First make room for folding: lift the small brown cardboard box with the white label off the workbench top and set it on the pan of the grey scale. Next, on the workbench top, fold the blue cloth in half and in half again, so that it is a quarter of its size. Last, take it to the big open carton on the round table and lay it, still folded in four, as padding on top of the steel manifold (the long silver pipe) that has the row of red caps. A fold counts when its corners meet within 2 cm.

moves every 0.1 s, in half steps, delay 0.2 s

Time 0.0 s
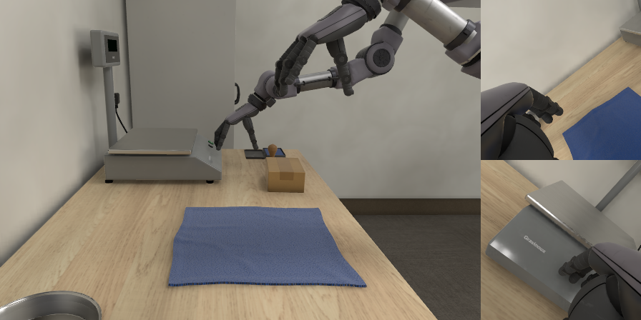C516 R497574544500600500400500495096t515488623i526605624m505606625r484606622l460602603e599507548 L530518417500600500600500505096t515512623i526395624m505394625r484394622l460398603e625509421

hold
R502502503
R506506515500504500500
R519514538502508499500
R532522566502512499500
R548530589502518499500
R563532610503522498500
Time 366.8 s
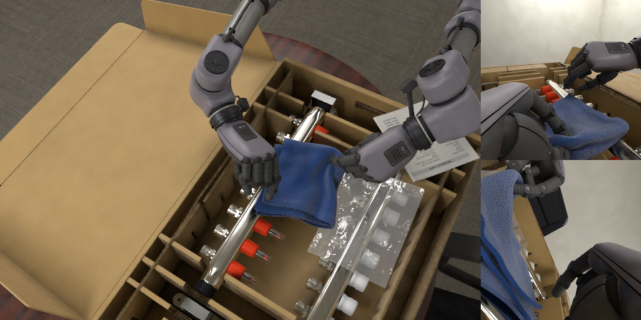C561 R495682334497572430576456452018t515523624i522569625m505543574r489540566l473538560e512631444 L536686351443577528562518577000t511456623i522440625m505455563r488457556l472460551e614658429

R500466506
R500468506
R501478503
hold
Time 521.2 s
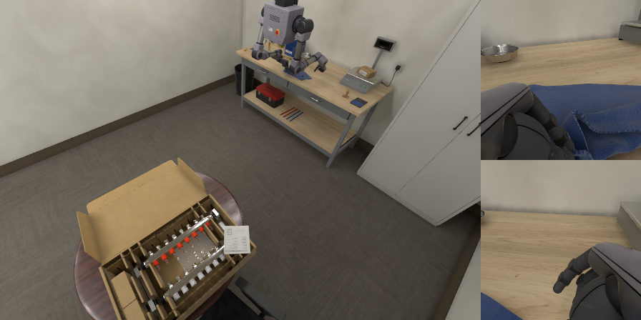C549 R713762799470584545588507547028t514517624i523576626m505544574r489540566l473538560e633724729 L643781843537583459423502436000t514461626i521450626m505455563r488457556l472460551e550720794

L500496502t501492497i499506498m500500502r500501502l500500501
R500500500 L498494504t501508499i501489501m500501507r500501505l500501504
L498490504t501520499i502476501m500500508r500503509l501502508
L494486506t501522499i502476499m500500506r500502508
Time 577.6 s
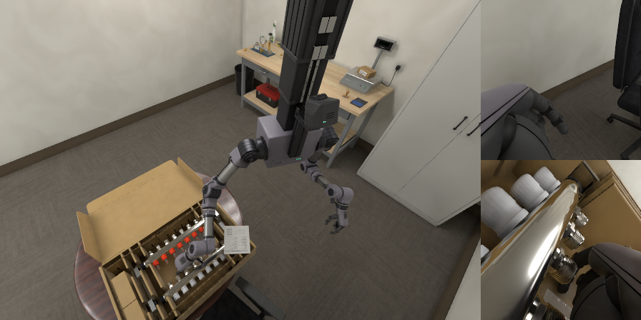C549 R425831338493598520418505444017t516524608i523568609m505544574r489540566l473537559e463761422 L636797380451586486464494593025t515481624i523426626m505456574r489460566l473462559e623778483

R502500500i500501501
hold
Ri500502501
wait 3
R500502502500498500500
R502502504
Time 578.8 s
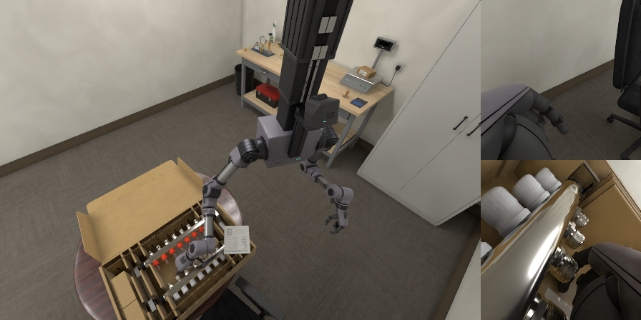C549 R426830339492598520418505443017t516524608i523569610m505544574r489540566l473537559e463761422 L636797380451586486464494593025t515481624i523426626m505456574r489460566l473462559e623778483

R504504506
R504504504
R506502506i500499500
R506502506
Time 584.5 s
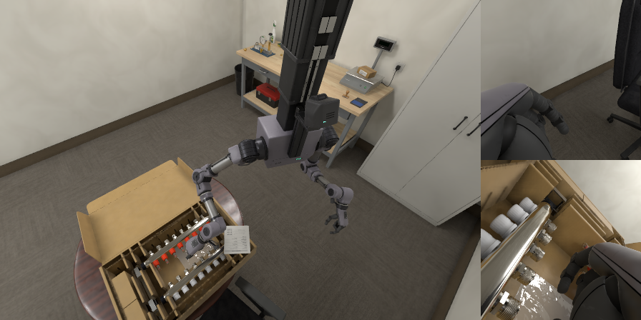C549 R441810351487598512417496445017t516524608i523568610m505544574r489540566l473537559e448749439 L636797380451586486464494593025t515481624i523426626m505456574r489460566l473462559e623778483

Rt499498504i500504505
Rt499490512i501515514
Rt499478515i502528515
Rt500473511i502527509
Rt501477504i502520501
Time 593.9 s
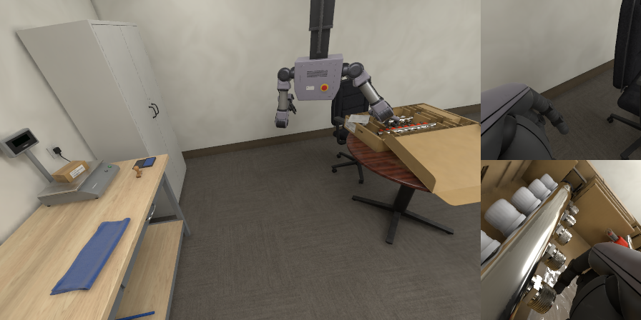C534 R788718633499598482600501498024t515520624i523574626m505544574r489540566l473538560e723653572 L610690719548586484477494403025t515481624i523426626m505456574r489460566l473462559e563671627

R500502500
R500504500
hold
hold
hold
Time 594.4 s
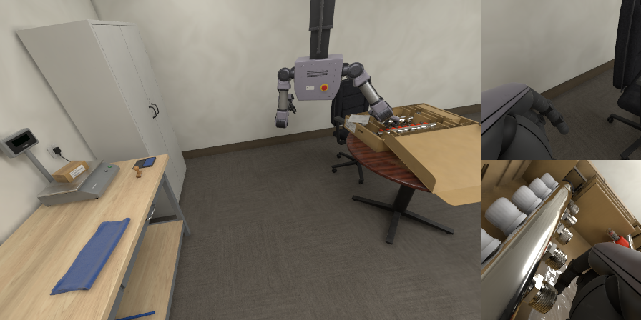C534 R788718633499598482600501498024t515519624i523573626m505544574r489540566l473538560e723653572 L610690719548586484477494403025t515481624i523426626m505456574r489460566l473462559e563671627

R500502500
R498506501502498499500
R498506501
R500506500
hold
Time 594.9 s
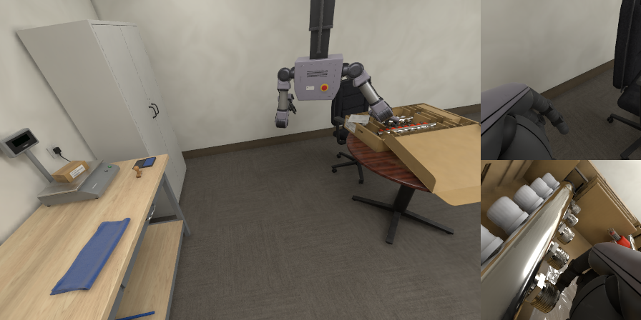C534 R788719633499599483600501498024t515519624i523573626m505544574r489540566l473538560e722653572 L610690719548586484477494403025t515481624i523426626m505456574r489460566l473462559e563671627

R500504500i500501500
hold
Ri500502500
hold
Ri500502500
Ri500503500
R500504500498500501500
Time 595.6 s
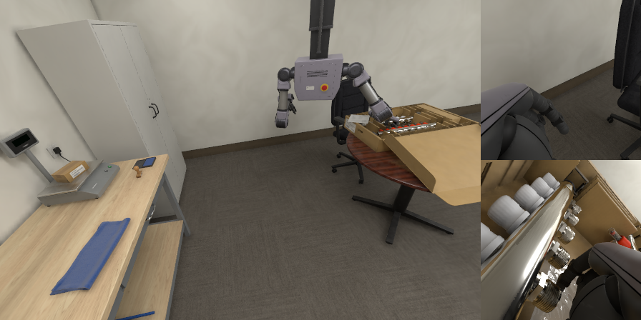C534 R788720633500599483600500498024t515519624i523573625m505544574r489540566l473538560e722654572 L610690719548586484477494403025t515481624i523426626m505456574r489460566l473462559e563671627

Ri500503501
hold
R497504500500500500500
hold
R497506500500500497500i500504501
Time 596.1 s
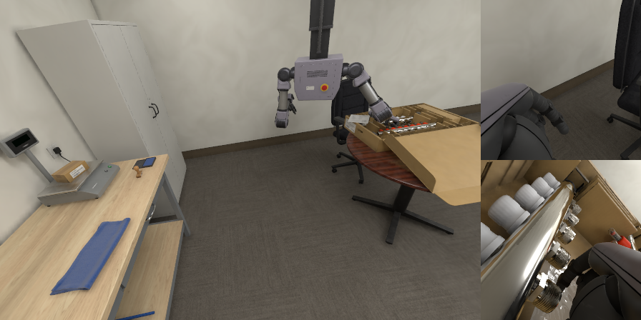C534 R789720633500598482600500498023t515519624i523572625m505544574r489540566l473538560e722654573 L610690719548586484477494403025t515481624i523426626m505456574r489460566l473462559e563671627

hold
hold
Ri500505500
R499506498
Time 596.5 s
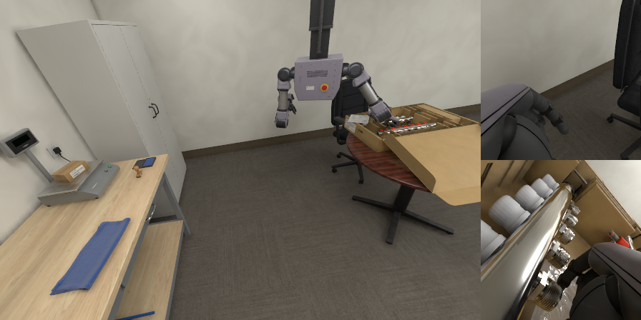C534 R788720633502598483600498498024t515519624i523573626m505544574r489540566l473538560e721655572 L610690719548586484477494403025t515481624i523426626m505456574r489460566l473462559e563671627

hold
Ri500505501
hold
hold
R499506498
R499508498
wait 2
R497510500498502501500t501503500i500499500
Rt501505500i500496500
hold
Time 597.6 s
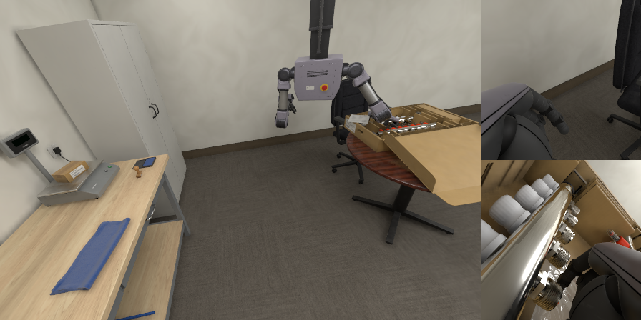C534 R788720633502598483600498499024t515519624i523573625m505544574r489540566l473538560e721655572 L610690719548586484477494403025t515481624i523426626m505456574r489460566l473462559e563671627

Rt501505500
R496512498t501505500i500496500
Ri500496500
Rt501503500i500497500
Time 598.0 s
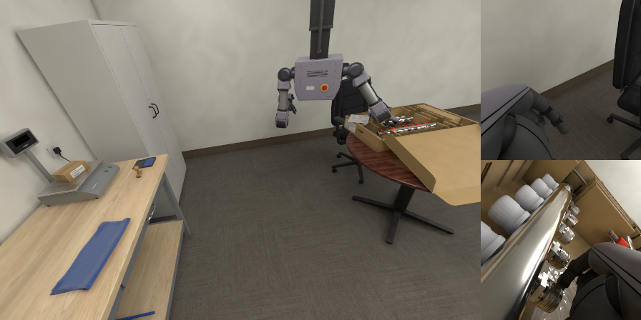C534 R789720633502598482600497498021t514521625i523571626m505544574r489540566l473538560e721655573 L611690719548586484477494403025t515481624i523426626m505456574r489460566l473462559e563671627

Rt501511498i499490498m500500498r500500498l500500498
R493512497t502518496i499483496m500500497r500500497
R492512496t503526492i498475491m500500497l500500497
R489512495501500504500t502523492i498475490m500500497r500500497
Rt502516494i499484493m500500497r500500497l500500498
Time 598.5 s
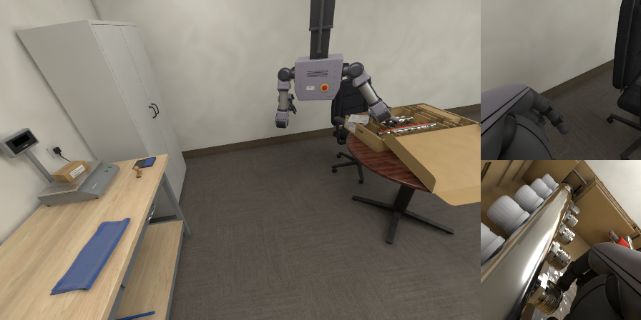C534 R789720633502598482600497498003t516534622i522561624m505544572r489540564l473538558e721655573 L611690719548586484477494403025t515481624i523426626m505456574r489460566l473462559e563671627

Rt502511496m500500497l500500498
Rt502512495i499488495m500500497r500500497l500500498
Rt500489505i501511505m500500505r500500505l500500504
Rt500492504i501510504
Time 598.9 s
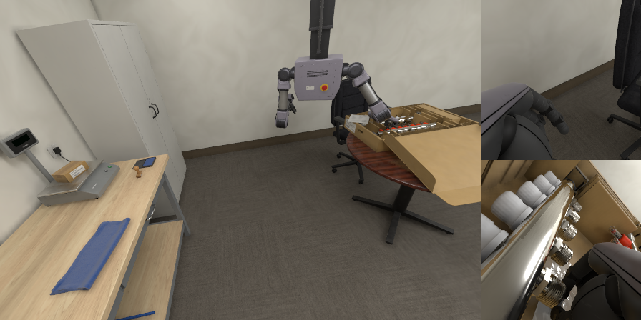C534 R788721633501599483600499498000t515543620i521551620m505544569r489540561l473538555e721655573 L611690719548586484477494403025t515481624i523426626m505456574r489460566l473462559e563671627

Rt502504500i500499501m500500503r500500504l500500502
Rt502515495i499488495m500500497r500501498l500500498
Rt502513496i499489496m500500497r500500497
R496500498t501506498i500494498m500500497r500500497l500500498
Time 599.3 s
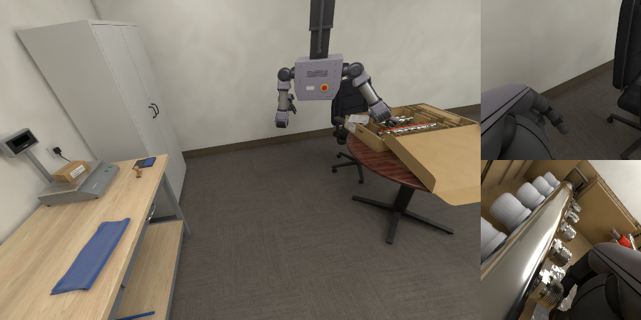C534 R788720633501599483600499498000t515541622i521554623m505544573r489540565l473537558e721655572 L611690719548586484477494403025t515481624i523426626m505456574r489460566l473462559e563670627

R499492498t501489503i501509504m500500504r500500503l500500503
R503484500i501508503r500500504
R506484501t500491502i500506502
hold
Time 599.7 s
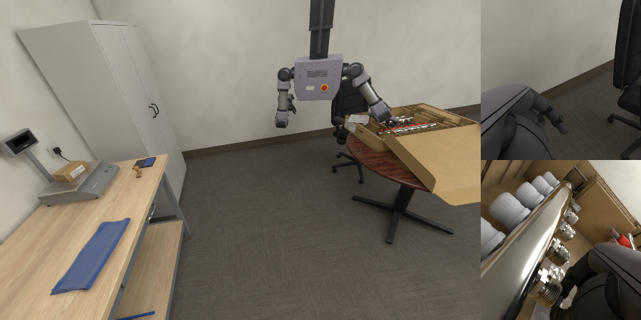C534 R788720633500598483600499498000t515540623i521556625m505543572r489540564l473537558e721654572 L610690719548586484477494403025t515481624i523426626m505456574r489460566l473462559e563671627

hold
R500492500
R501484502
R504480502
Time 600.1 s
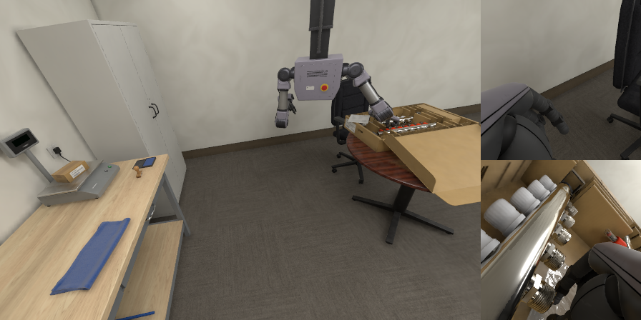C534 R788718633500598483600499498003t515534624i522560626m505544574r489540566l473537560e723653571 L610690719548586484477494403025t515481624i523426626m505456574r489460566l473462559e563671627

R504482502
R501488502
hold
hold
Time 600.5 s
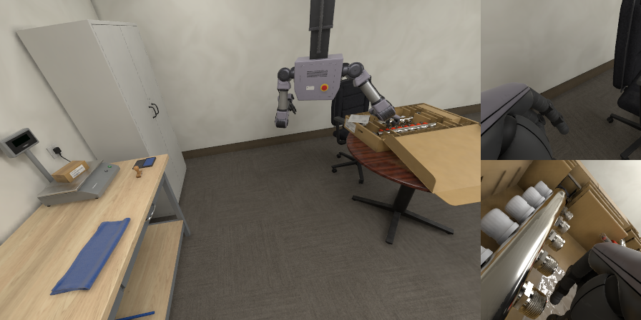C534 R789714633500598483600499498003t515534624i522560626m505544574r489540566l473537560e725651570 L610690719548586484477494403025t515481624i523426626m505456574r489460566l473462559e563671627

hold
Rt500498501i500502501
Rt499489503i501513503
Rt500473503i503529503
Rt500464500i503536499
Rt501466496i503531496
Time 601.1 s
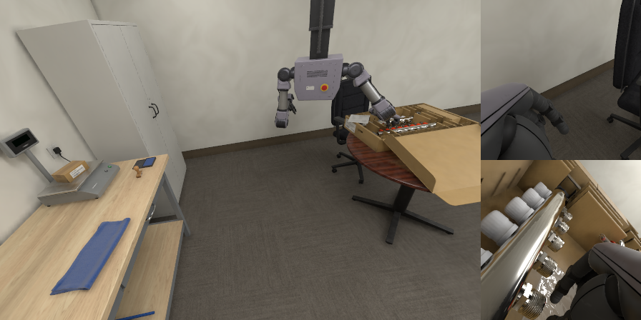C534 R789714633500598483600499498008t515530625i522564627m505544574r489540566l473537560e725651570 L610690719548586484477494403025t515481624i523426626m505456574r489460566l473462559e563671627

hold
Rt500490497
hold
hold
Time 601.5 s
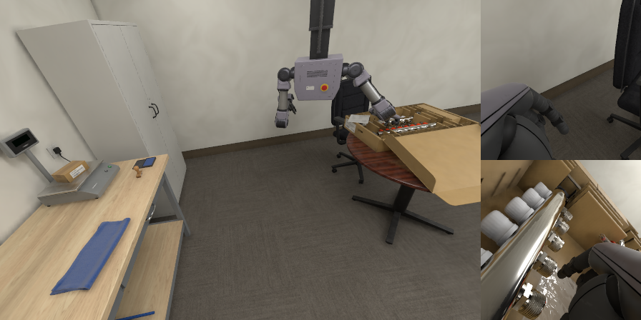C534 R789714633500598483600499498067t515492624i526603625m505544574r489540566l473537560e725651570 L610690719548586484477494403025t515481624i523426626m505456574r489460566l473462559e563671627

R514500500497500502500t500507501i500497501
R528498502496502505500t500511501i499494501
R537498503496502505500t500513501i499491501
R537500503497502502500t500512496i499490500
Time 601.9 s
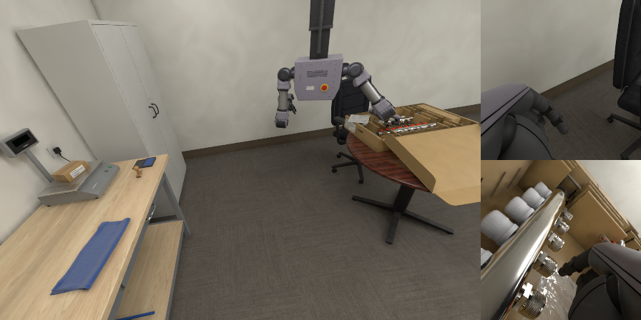C534 R790714633500598482600500498069t515490623i526604625m505544574r489540566l473537560e726651571 L610690719548586484477494403025t515481624i523426626m505456574r489460566l473462559e563671627

R533502501497502502500t500511491i499490497
R531502503t500511487i499490493
R534502503t500510488i499490489
R533504501t500504493i499491486
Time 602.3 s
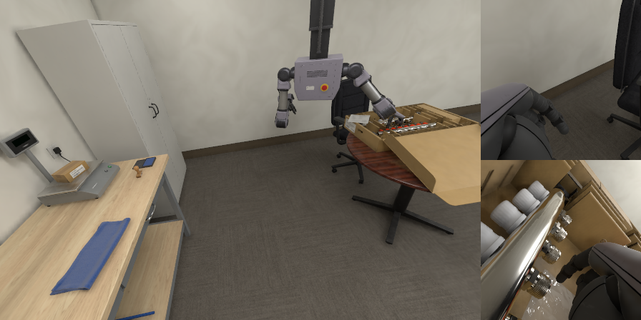C534 R797714633497598480600503496045t515507621i525591625m505544574r489540566l473537560e729650576 L610690719548586484477494403025t515481624i523426626m505456574r489460566l473462559e563671627

R533506501t500504496i500496493
R530510501t500502499i500496496
R522518504i500499500
R511524502t500505499i499494497m500500498r500500498l500500498
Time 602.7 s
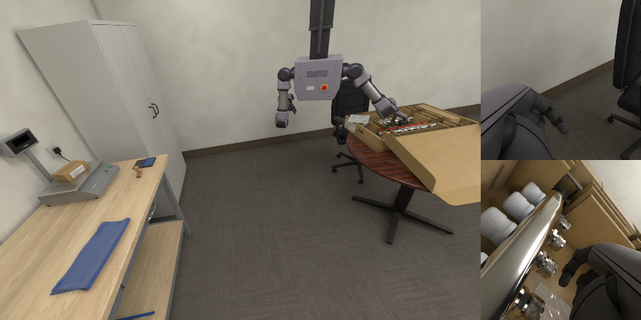C534 R804715634496598479600503496030t515516609i524578611m505544574r489540566l473537560e731651580 L610690719548586484477494403025t515481624i523426626m505456574r489460566l473462559e563671627

R503518500t500500499i500498499m500500501r500499500l500501500
R500508500t500499500m500500501r500500501l500500501
Rm500500501r500500501l500500501
Ri500501500
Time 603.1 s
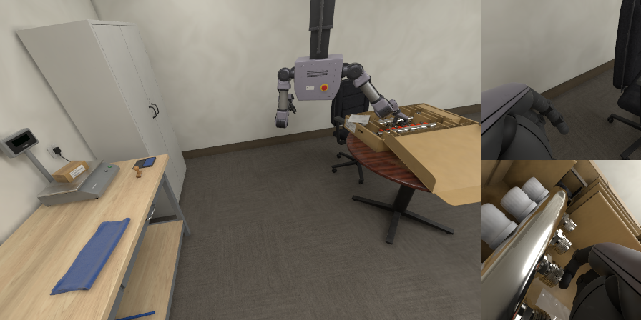C534 R807719634496598479600503496024t515520608i523574609m505544573r489540565l473538558e730652584 L610690719548586484477494403025t515481624i523426626m505456574r489460566l473462559e563671627

R500500500
R499504498500500497500
R500510500500498493500
R498512501500498493500
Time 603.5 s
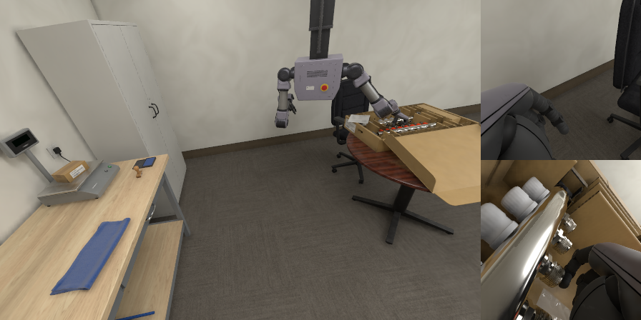C534 R807719634497598479600502496027t515517608i524575610m505544574r489540566l473538560e730653584 L610690719548586484477494403025t515481624i523426626m505456574r489460566l473462559e563671627

R497512502500500493500
R500510500
R500510500
R500510500
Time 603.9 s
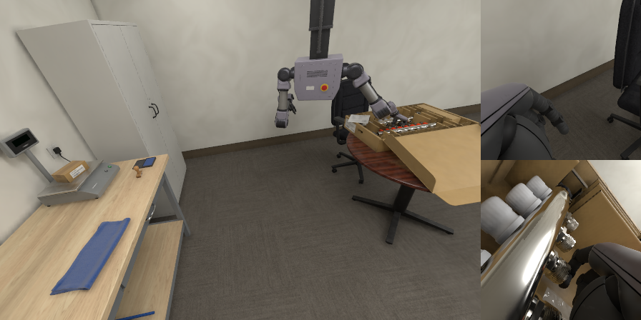C534 R807721634502598479600497497027t515517608i524575610m505544574r489540566l473538560e728654585 L610690719548586484477494403025t515481624i523426626m505456574r489460566l473462559e563671627

R500510500
R499508498
R499506498
R500504500
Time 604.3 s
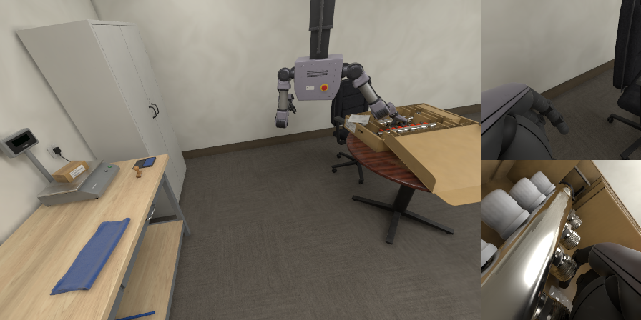C534 R807723634502598479600497497027t515517608i524575610m505544574r489540566l473538560e727655586 L610690719548586484477494403025t515481624i523426626m505456574r489460566l473462559e563671627

R500504500
R500504500
hold
R500500500
hold
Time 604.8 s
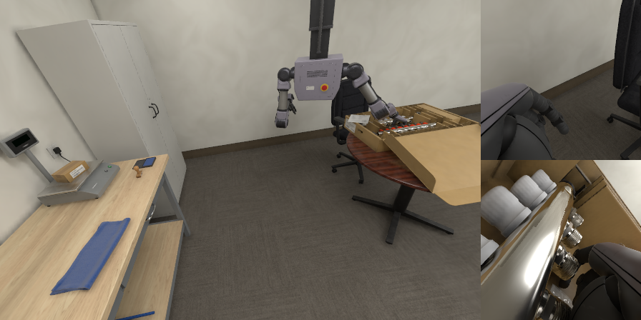C534 R807724634502598480600497497027t515517608i524575609m505544574r489540566l473538560e727656586 L610690719548586484477494403025t515481624i523426626m505456574r489460566l473462559e563671627

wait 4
R499500498
R498500497
R498502494
hold
hold
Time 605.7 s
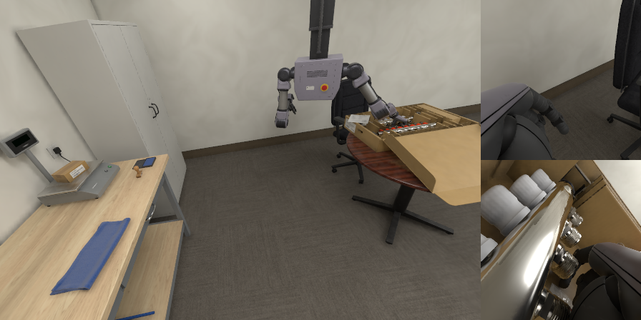C534 R807724634502598479600497497027t515517608i524575610m505544574r489540566l473538560e727655586 L610690719548586484477494403025t515481624i523426626m505456574r489460566l473462559e563671627

R500504500
hold
R500500500
hold
Ri500501501
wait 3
R497502500t500503500i500499500
R494502499t500507500i499495500
R492502499t500510500i499491500
R489502498t500511500i499489500
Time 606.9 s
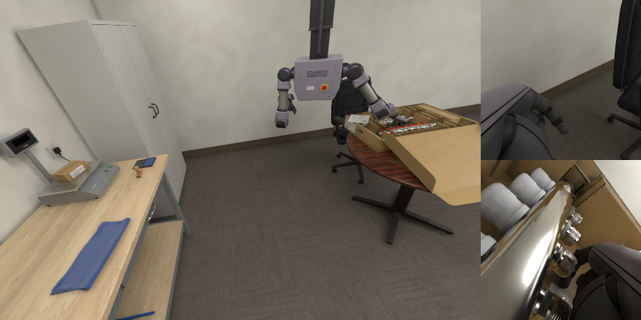C534 R807724634502598479600497497027t515518608i523575610m505544574r489540566l473538560e727655586 L610690719548586484477494403025t515481624i523426626m505456574r489460566l473462559e563671627

R490502500t500499500i500499500
R492502499t501500499i500498498m500500497r500500497l500500498
R490502500t501502498i500496497
R492502499m500500497r500500497l500500497
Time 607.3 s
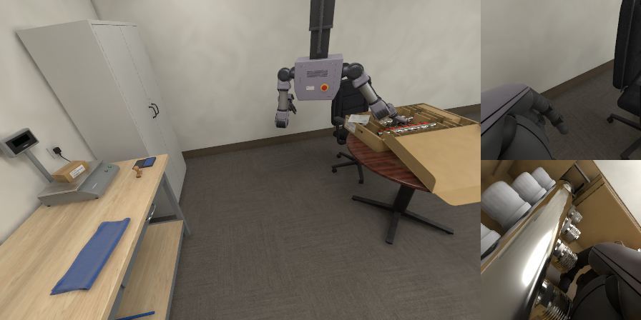C534 R805723633502598479600497497013t515528609i523567610m505544574r489540566l473538560e726655584 L611690719548586484477494403025t515481624i523426626m505456574r489460566l473462559e563671627

R494502499t500504499i500495499m500500497r500500497
Rt500504500i500496500m500500497r500500497l500500498
Ri500496500m500500497r500500497l500500498
Rt500503500m500500497r500500497l500500498
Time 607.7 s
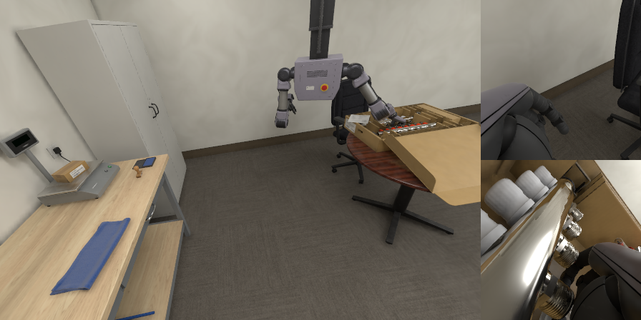C534 R804724633502598479600497497009t516529607i522564607m505544571r489540562l473538557e725656584 L610690719548586484477494403025t515481624i523426626m505456574r489460566l473462559e563671627

Rt500504499i500496499m500500497r500501497l500500498
Rt499498501i500502502m500500507r500500507l500500505
Rm500499507r500499506l500500505
Ri500504503m500500506r500499506
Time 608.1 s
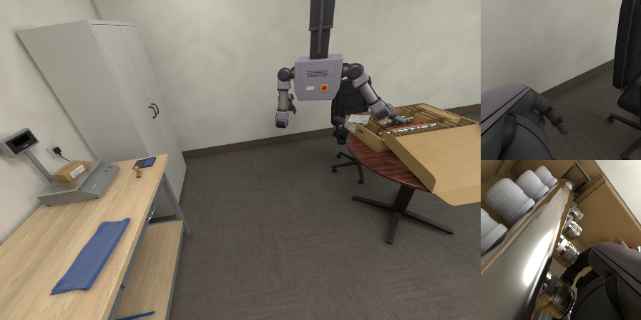C534 R804724633502598479600497497003t516533607i522560607m505544567r489540558l473538554e725656584 L610690719548586484477494403025t515481624i523426626m505456574r489460566l473462559e563671627

Rm500500502r500500502
hold
Rt500503501i500499501
R497502500t500506500i499495500
R496502498
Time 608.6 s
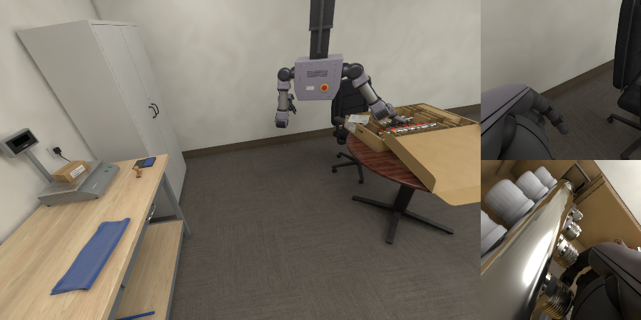C534 R804724633502598479600497497007t515530608i522562609m505543574r489540566l473538559e726656584 L610690719548586484477494403025t515481624i523426626m505456574r489460566l473462559e563671627

R493504497i499495500
R493502500t500502500i499495500
R493502500
R493502500t500502500i499495500
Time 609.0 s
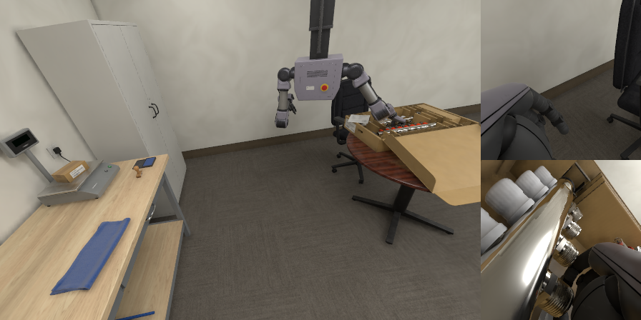C534 R803724633502598479600497497000t515536608i522557609m505543574r489540566l473538559e725656583 L611690719548586484477494403025t515481624i523426626m505456574r489460566l473462559e563671627

R493502497t500503500i499495500
R494502499t500504500
Ri500500499
Rt501505499i500501499
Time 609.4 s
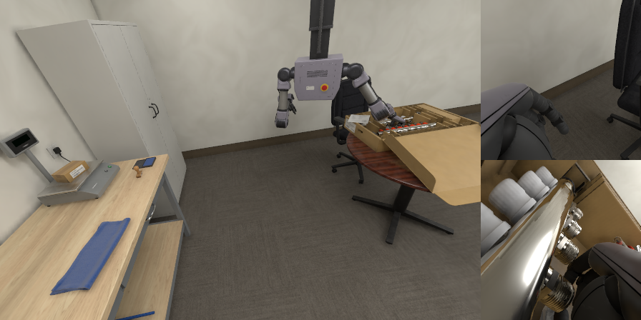C534 R802724633502598479600497497000t515537609i521553610m505543574r489540566l473538559e725656583 L611690719548586484477494403025t515481624i523426626m505456574r489460566l473462559e563671627

R497504500t501503498i499495498m500500499
Rt502506496i499491496m500500497r500501498l500500498
Rt502509495i499488494r500500497
Rm500500497l500500497
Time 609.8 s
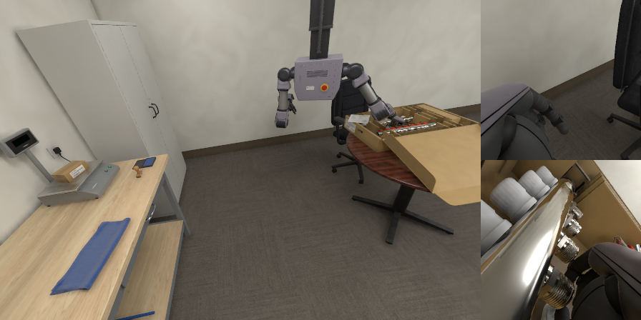C534 R802724633502598479600497497000t515539608i521553610m505543574r489540566l473538559e725656582 L610690719548586484477494403025t515481624i523426626m505456574r489460566l473462559e563671627

Rm500500497r500500497
Rm500500497r500500497l500500498
Rm500500497l500500498
Ri499490493m500500497r500500497l500500498
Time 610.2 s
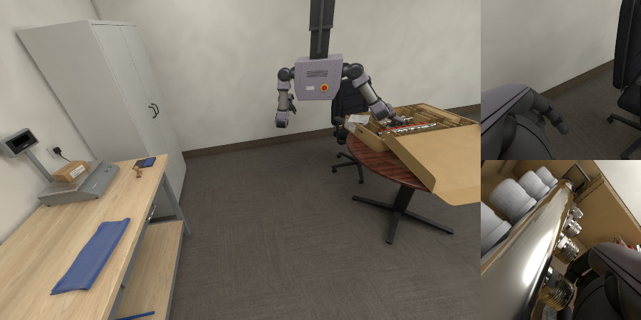C534 R802724633502598479600497497000t513540607i521551610m505543570r489540562l473538556e725656582 L611690719548586484477494403025t515481624i523426626m505456574r489460566l473462559e563671627

R497502500t504510495i499488492m500500497l500501498
R499498498m500500497r500501497l500501498
R500496497m500500497l500501498
R502494499m500501498l500501498
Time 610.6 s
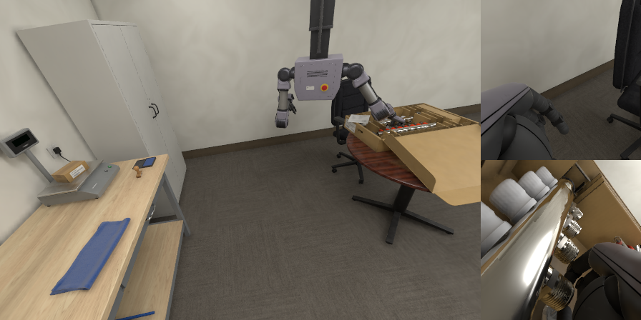C534 R802723633502598479600497497000t513540607i521551610m505543566r489540559l473538554e725656582 L611690719548586484477494403025t515481624i523426626m505456574r489460566l473462559e563671627

R506492501t504510495r500501499
R506492501m500502499l500501499
R503492500t504511495m500501499r500501499
R500496500i499489492r500502499
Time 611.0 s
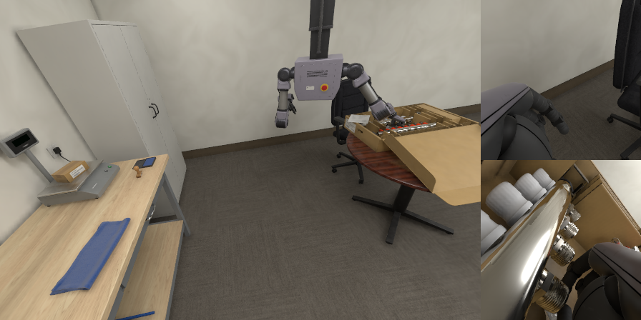C534 R803722633502598479600497497000t513541607i521550609m505544563r488541557l472539551e726655582 L610690719548586484477494403025t515481624i523426626m505456574r489460566l473462559e563671627

R500500500
Rt505510495
hold
Ri499489492
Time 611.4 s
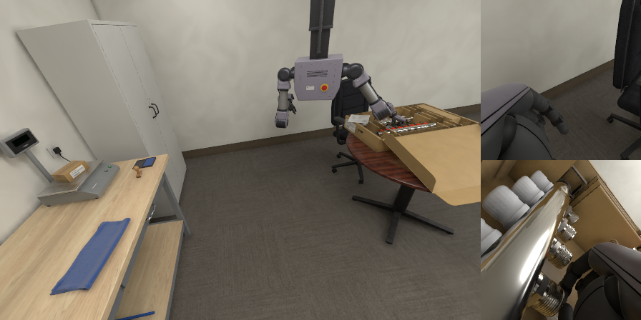C534 R803721633502598479600497497000t512542606i521549609m505545562r488543556l472540551e726655582 L610690719548586484477494403025t515481624i523426626m505456574r489460566l473462559e563671627

R502496499
R506492501t505510495
R510486500
R513486501
R516484501
R516486501
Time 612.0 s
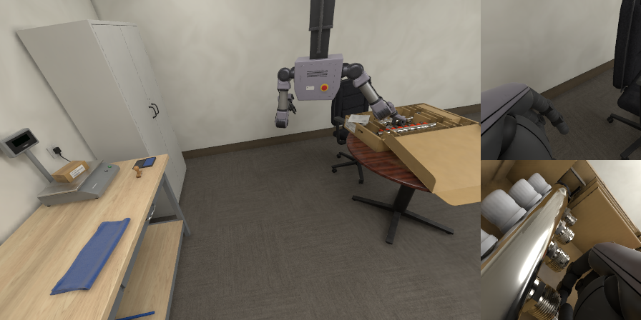C534 R804720633502598479600497497000t512543607i521548609m505545562r488543555l472540551e727654582 L610690719548586484477494403025t515481624i523426626m505456574r489460566l473462559e563671627

R517484503t505511495
R517486503
R518484502
R517486500i499488491
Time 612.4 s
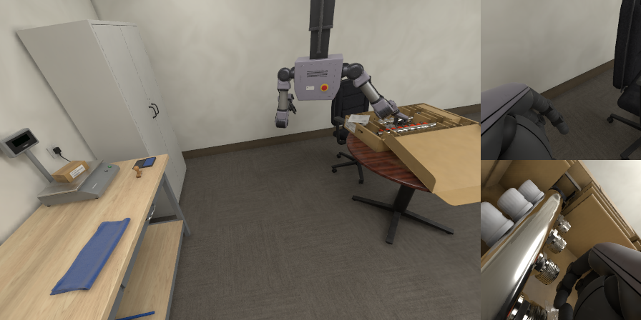C534 R807717633502598479600497497000t512543607i521549609m505545562r488543555l472540551e730652582 L610690719548586484477494403025t515481624i523426626m505456574r489460566l473462559e563671627

R513488501t504509496i499491494
Rt505508496
R501498502
Rt504496503i501506503m500500502r500499502l500500501
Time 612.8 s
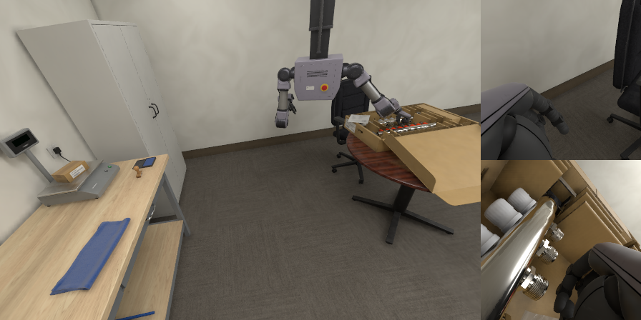C534 R810714634502598479600497497000t512547605i521544606m505545562r488543555l472540551e732651583 L610690719548586484477494403025t515481624i523426626m505456574r489460566l473462559e563671627

Rm500499506r500498505l500499504
Rm500499508r500497507l500498506
Rt504498501m500499507r500498506l500498505
Rt503498501i500502501m500500505r500499505l500499504
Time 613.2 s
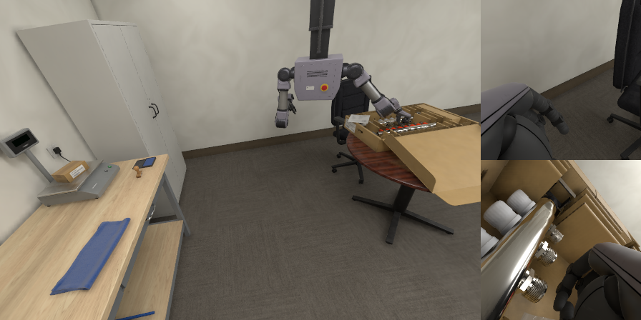C534 R811714634502598479600497497000t511545607i521547609m505545565r488542558l472540552e732651583 L610690719548586484477494403025t515481624i523426626m505456574r489460566l473462559e563671627

Rt503497501i500503501m500500503
Rm500500502r500500502l500500502
hold
Rt503499499i500500499
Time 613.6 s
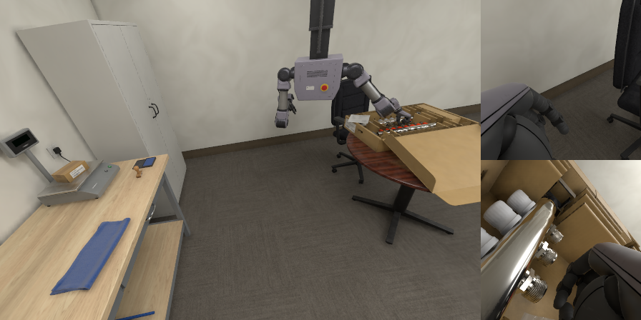C534 R811714634502598479600497497000t512544608i521549609m505544573r489540565l473538558e732651583 L610690719548586484477494403025t515481624i523426626m505456574r489460566l473462559e563671627

Rt502502498m500500499r500500499l500500499
Ri500498498m500500497r500500497l500500498
R499502498t501501499i500500499r500500498
R494504499502500499500t501492502i501509501m500499500r500500499
R489506498t501482502i502520501m500500503r500500502l500500501
